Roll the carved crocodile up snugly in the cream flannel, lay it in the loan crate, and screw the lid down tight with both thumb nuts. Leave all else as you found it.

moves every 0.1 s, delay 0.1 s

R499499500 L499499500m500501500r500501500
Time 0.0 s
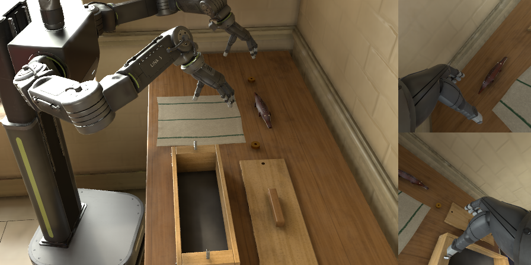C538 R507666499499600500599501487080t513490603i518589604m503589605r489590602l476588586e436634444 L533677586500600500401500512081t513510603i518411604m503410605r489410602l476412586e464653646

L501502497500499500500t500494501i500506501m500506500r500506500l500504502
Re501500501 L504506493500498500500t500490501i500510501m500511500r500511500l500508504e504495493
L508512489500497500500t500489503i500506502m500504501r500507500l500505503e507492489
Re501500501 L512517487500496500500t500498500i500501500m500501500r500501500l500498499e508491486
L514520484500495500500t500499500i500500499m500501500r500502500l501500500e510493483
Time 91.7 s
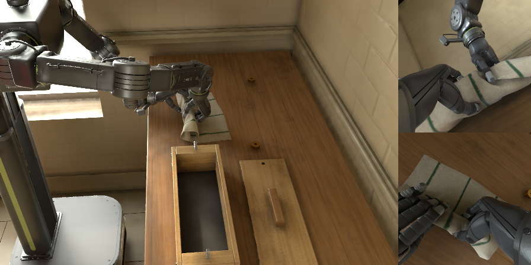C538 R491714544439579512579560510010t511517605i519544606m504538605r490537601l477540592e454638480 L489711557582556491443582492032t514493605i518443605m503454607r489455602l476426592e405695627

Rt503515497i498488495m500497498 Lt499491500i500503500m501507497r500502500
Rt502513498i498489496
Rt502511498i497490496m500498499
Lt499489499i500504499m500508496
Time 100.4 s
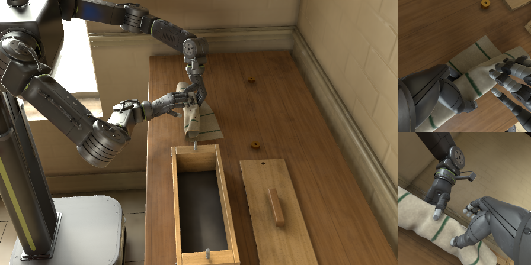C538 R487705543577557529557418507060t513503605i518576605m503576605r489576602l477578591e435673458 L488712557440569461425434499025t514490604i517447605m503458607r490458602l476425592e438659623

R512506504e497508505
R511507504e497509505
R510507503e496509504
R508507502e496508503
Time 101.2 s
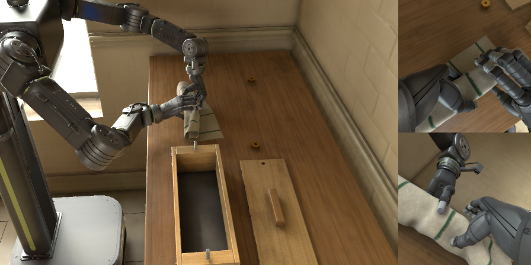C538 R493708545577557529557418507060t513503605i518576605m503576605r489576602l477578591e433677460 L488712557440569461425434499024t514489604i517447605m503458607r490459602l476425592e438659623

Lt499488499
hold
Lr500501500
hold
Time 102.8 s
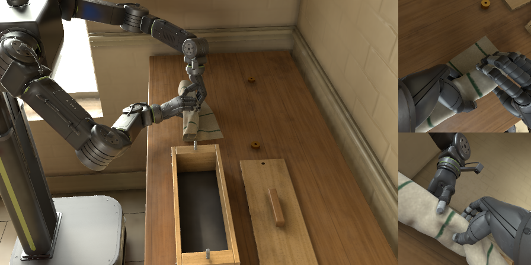C538 R493708545577557529557418507036t513512605i517560605m503561605r489561602l477564592e433677460 L488712557440569461425434499024t514489604i517447605m503458607r490460602l476425592e438659623

Rt500505500i500496500m500495500r500495500l500496500
Rt500506500i500496500m500495500r500495500l500495500
Rt500506500i500496500m500495500r500495500l500495500
Rt500506500i500495500m500495500r500495500l500495500
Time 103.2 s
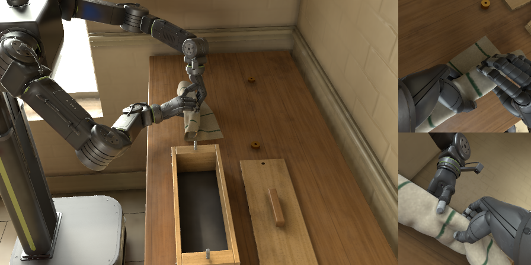C538 R493708545577557529557418507026t512516605i518556606m503554605r489554602l477557592e433677460 L488712557440569461425434499023t514489604i517447605m503459607r490460602l476425592e438659623

Rt500507500i500495500m500495500r500495500l500495500 Lt499490499i500503499
Rt500508500i500494500m500495500r500495500l500495500 Lt500489499i500504499m500506497
Rt500504499i500492499m500494500r500495500l500495500 Lt500488499i500505499
Ri500491499m500494499r500495500l500495500
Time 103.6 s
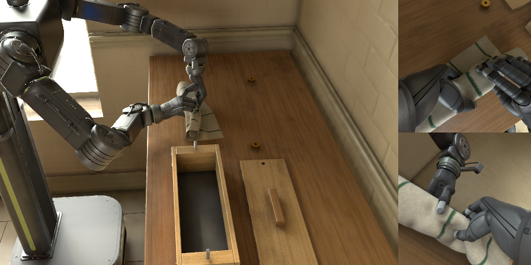C538 R493708545577557529557418507023t512516606i518554607m503551606r489550603l477552592e433677460 L488712557440569461425434499022t514488604i517447605m502459606r490460602l476425592e438659623

Ri500495499m500493499r500494500l500494500
Rm500493499r500494500l500494500 Lt500487499
Rt500506499m500493499r500493499l500494500 Lr500501500
Ri500496499m500496499l500495499
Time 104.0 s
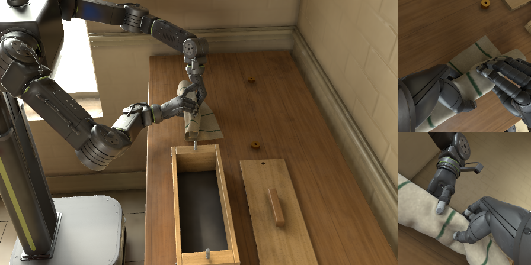C538 R493708545577557529557418507023t513513605i518552606m503546607r489544603l476546592e433677460 L488712557440569461425434499022t514488604i517447605m502459606r490460602l476425592e438659623

Rt500512498i500494498m501497498
Rt500514498i500493498r501498499
hold
Rt500514498m500497498l501499500
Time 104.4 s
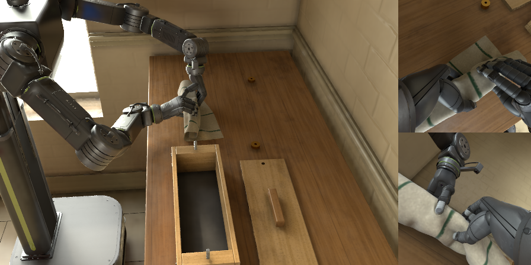C538 R493708545577557529557418507022t513513605i518551606m504545606r489543603l476544592e433677460 L488712557440569461425434499022t513488604i517447605m502459606r490460603l476425592e438659623

Rt500516498i500493498 Lt500486498i500507498
Rt500517498i500492498m500496498 Lt500485498m502506497
Rt500518497i500491497 Lt500483498i500508498
Rt501520496i499489497m500494497r500497499
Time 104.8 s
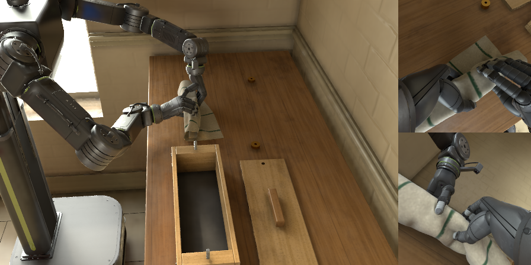C538 R493708545577557529557418507022t513514605i518551606m503546606r489543603l477545592e433677460 L488712557440569461425434499021t513487604i517447605m503459606r490460603l476425592e438659623

Rt501522495r500496499 Lm501507497
hold
Ri500490497
hold
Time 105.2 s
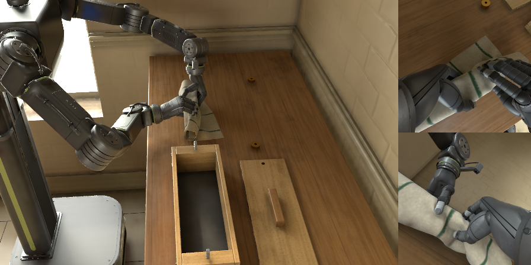C538 R493708545577557529557418507020t513516605i517551606m503546606r488542603l477545592e433677460 L488712557439569461425434499020t512487604i517448605m504459606r489460603l476425592e438659623

Ri500489496m501493497
hold
Rr501497499
Rl500498499
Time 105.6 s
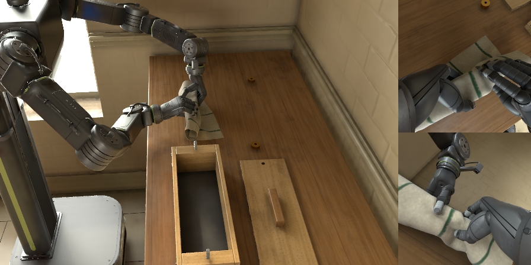C538 R493708545577556529557418507016t513518604i517549606m503544606r489540602l477544592e433677460 L488712557439569461425434499020t511487604i517449605m504460606r489460603l476425592e438659623

hold
Ri500490497
Rt501518496
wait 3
Lt503489499i500500499m499499499r499495501l501499500
Lt502501501i500486501m499480502r498479503l501497499
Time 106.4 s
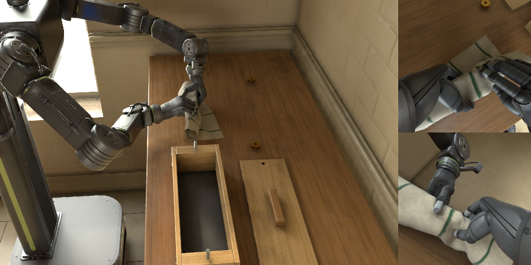C538 R493708545577556529557418507016t513518604i518549606m503544606r489540603l476544592e433677460 L488712557439569461425434499020t511487604i517449605m504460606r489459603l476425592e438659623

Lt502511501i500476501m499469501r499467501
Rt501518496i499489496 L499499500t502514500i500475500m500470500r500470499l501497499
Rm500496499 Lt502513499i500485499m500483498r500483497l501497499
Lt501507499m500489497r501495498
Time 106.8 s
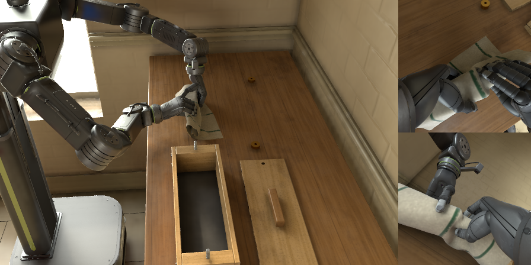C538 R493708545577557529557418507009t513522604i518548606m503540604r490539602l476543592e433677460 L488712557440569461425434499058t512497605i517425606m503429607r488427604l477421590e438659623

Lt500502500r501496498l500498499
Ri500490497 Lt500499500m500496499r501496499
L500498501
Rm501498499 L501496501t500499500e503495499
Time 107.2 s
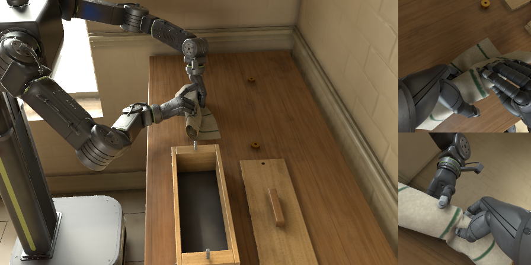C538 R493708545577557529557418507008t513523604i518548606m503539604r490539602l476543592e433677460 L488712557440569461425434499067t513501604i517422605m503421605r489421602l477420590e438659623

Rt501515496i499489496 L504493503e505489499
L507489506e506483499
Rm500498499 L511485511e507479500
L513481516l499499500e506477501
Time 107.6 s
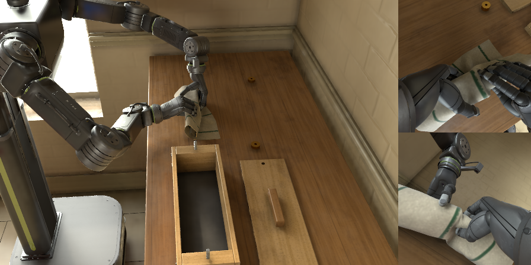C538 R493708545577557529557418507007t512523604i518548606m504539604r490539602l476543591e433677460 L490709559440569461425434499066t513500604i517422605m503421605r489421602l477421590e439655623

L514480519e505477502
L513481521l500499500e504478503
L509487516e503484502
L505492510
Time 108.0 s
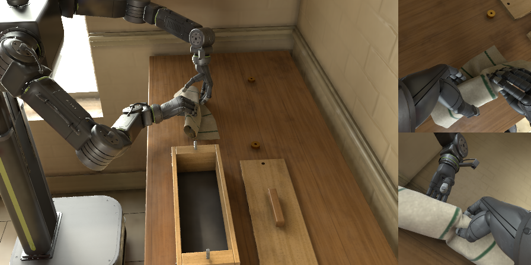C538 R493708545577557529557418507007t512523604i518548606m504539604r490539602l476543591e433677460 L494704564440569461425434499066t513500604i517422605m503421605r489421602l477420590e441648625

L501496504
hold
hold
L498501500t500501500i500499500m500499500r500499500l500498499
